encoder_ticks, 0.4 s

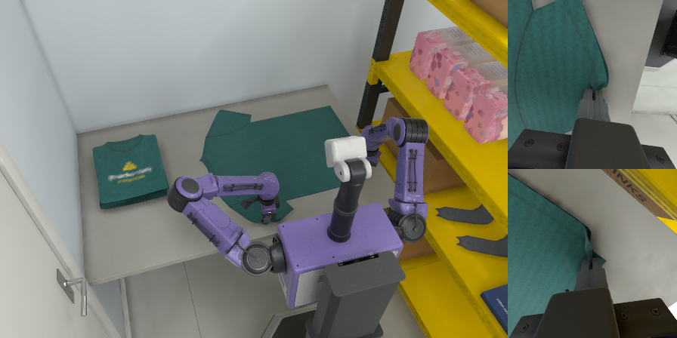R joints 140 13 -7 99 3 -46 49, 505 -348 15, 0 0 -100, -69 -73 0, 3. L joints 119 40 54 128 -61 -75 5, 373 120 15, 0 0 -100, -100 9 0, 3. Torso joints 650. Base. Camera -579 419 1423, 64 -17 -75, -25 -97 0
3642,2196,1972,3180,2084,1524,2601,3,3401,2498,2662,3500,1359,1191,2108,3,650,0,0,2048

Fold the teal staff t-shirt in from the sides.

3648,2189,1968,3177,2098,1514,2625,1,3420,2503,2675,3492,1403,1168,2099,1,650,0,0,2048
